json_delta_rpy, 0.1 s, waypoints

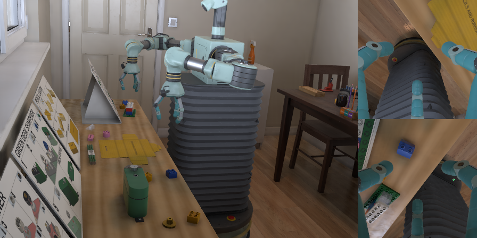R 397 -362 104, -1 0 -100, -100 -1 1, 76, tips 0 -46 147, 40 23 147, -40 23 147. L 331 394 157, 0 0 -100, 99 -11 0, 76, tips 0 46 147, 39 -23 147, -40 -23 146. Base. Camera 686 1840 598, -25 -92 -29, -97 24 7

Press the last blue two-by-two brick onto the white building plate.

{"right": {"position": {"x": 1.0, "y": -17.1, "z": -22.0}, "rotation": {"roll": 0.0, "pitch": 0.0, "yaw": 4.7}, "thumb": {"thumb_x": 0.0, "thumb_y": -0.2, "thumb_z": 0.5}, "index": {"index_x": 0.2, "index_y": 0.2, "index_z": 0.0}, "middle": {"middle_x": -0.2, "middle_y": 0.2, "middle_z": 0.0}}, "left": {"position": {"x": 0.6, "y": 0.8, "z": 0.2}, "grip": 0.54, "thumb": {"thumb_x": 0.0, "thumb_y": -0.5, "thumb_z": 0.0}, "index": {"index_x": 0.3, "index_y": -0.3, "index_z": 0.0}, "middle": {"middle_x": 0.7, "middle_y": 0.6, "middle_z": 0.6}}, "base": {"forward": 0.1, "left": -0.3, "turn_left": 0.0}}
